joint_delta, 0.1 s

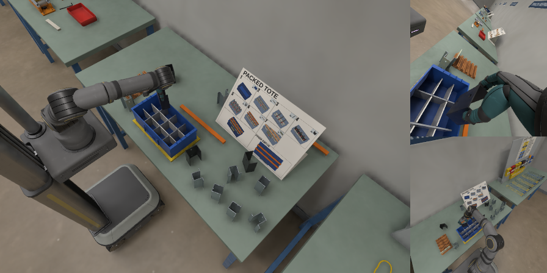R joints 87 40 74 96 -2 69 -87, 430 -124 206, 1 -1 -100, 35 94 0, 53, tips 13 7 105, 17 72 105, 3 72 105. Torso joints 585. Base. Camera 78 -789 1031, 36 38 -85, 74 -68 0

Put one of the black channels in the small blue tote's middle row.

R511517512493482566435485t501521498i500486499m500493499 B500500500
